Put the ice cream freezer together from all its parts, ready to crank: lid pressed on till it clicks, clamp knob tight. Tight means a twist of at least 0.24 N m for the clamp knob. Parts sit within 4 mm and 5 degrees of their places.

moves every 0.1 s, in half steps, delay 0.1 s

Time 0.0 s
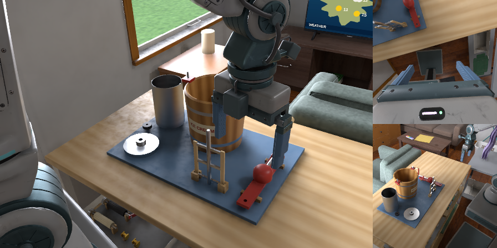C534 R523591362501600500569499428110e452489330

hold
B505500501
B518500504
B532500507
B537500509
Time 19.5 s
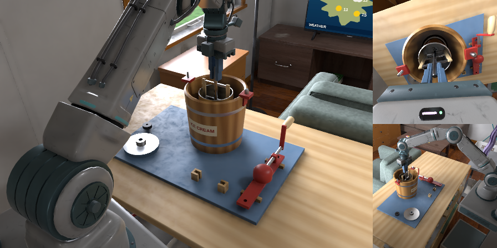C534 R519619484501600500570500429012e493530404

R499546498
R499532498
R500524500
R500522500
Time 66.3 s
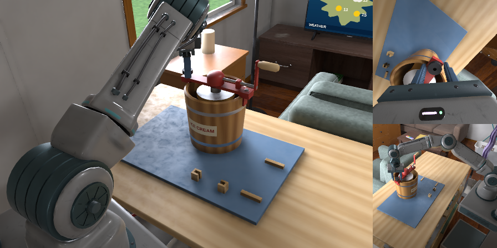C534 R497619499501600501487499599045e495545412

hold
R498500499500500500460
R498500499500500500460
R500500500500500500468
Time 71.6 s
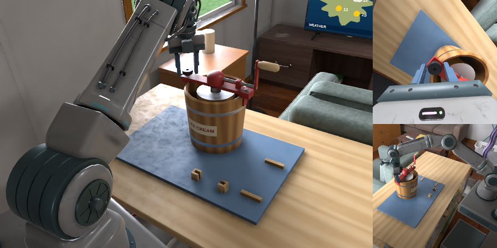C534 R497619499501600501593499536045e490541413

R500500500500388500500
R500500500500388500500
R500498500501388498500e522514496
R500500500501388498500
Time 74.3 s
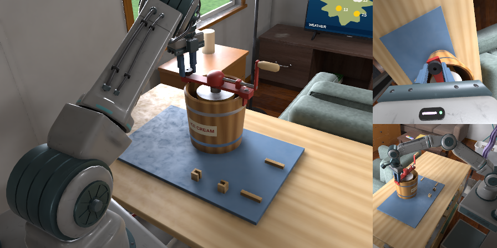C534 R497619499501600500590499543033e490541413

R498498501502612501500
R498498501502612501500
R498498501502612501500
R499498502502612501500
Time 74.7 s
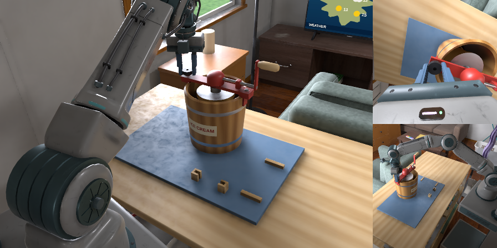C534 R497619499501600500592499461033e485539414

R499498502502612501500
R499498502502612501500
R500498500502612501500
R500498500502612501500e487494501
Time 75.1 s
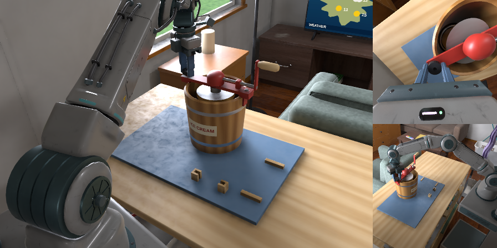C534 R497619499501600500543500410033e481538415

R500498500502612501500
R500498500502612501500
R500498500502612501500
R500498500502612501500
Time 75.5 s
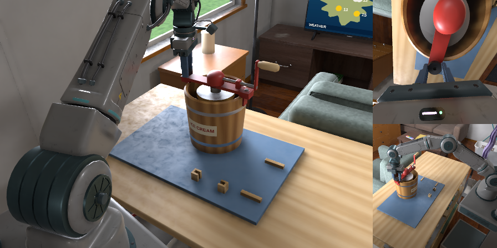C534 R497619499501600500452500412033e477538416

R500498500502612501500
R501498498500604500514
R501498498501564498512
R501498498501524498500
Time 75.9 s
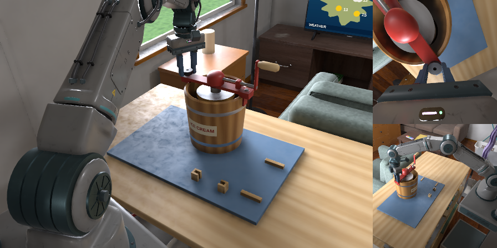C534 R497619499501600501404501471047e472537417

R502500499500504500500
R502500501500492500500
R500500500500452500500
R498500499500412500500
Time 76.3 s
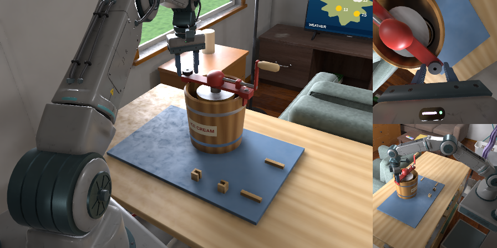C534 R497618499501600501404501473045e472537417

R501500498500392500500
R500500500500388500500
R500498500500388500500
R500500500500388500500e527504493
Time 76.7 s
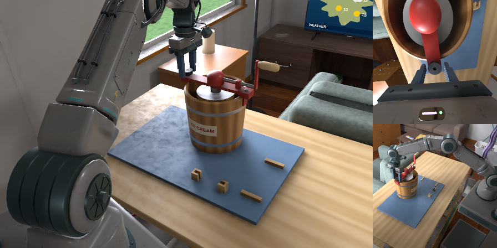C534 R497618499501600501456501410045e477537415

R502500501501388498500
R502500501500388500500
R498498499500388500500
R501500498500388500500
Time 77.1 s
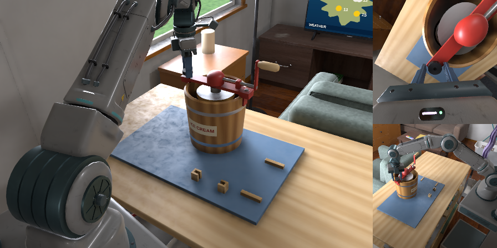C534 R497618499501600501537501407045e482538414

R498498499501388498500
R500500500501390498500
R500500500498390499500
R500500500498388499500e526514497
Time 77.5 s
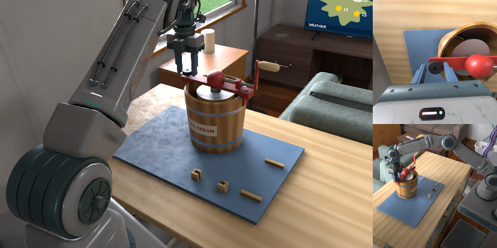C534 R497618499501600501590500456045e485539413

R502500501500388500500
R502500499500388500500
R501500498500388500500
R498500499501388498500
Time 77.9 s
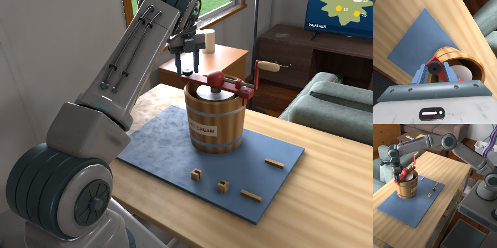C534 R497618499501600501588499547045e491542413

R500498500501390498500
R500498500500396500500
R502500501500434500500
hold
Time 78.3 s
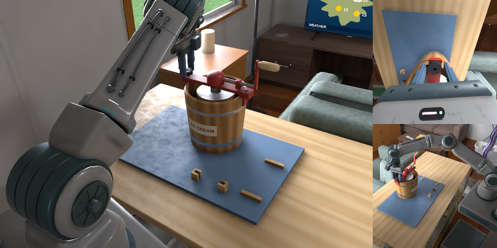C534 R497618499501600501531499595045e494543412

hold
R498500499500500500460
R500500500500500500460
R500500500500500500460
